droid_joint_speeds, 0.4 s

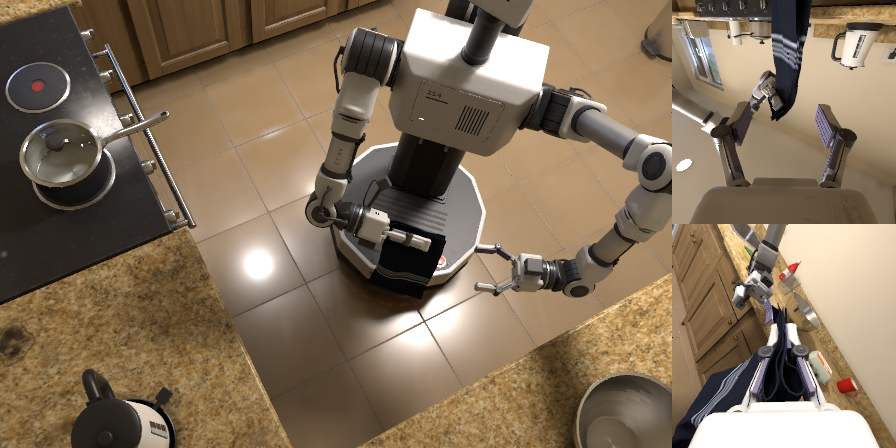R joints 144 -6 106 -87 88 168, 534 1 1111, 0 100 -9, 64 6 76, 4. L joints 138 24 118 80 -75 19, 512 141 1032, 21 -98 0, 98 21 0, 77. Torso joints 561. Camera 1111 -108 2317, -42 -6 -91, -29 95 8

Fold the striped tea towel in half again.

[0.03, 0.05, -0.03, 0.08, -0.11, 0.00, 0.94, 0.00, 0.00, 0.00, 0.00, 0.00, 0.00, 0.20, 0.000]
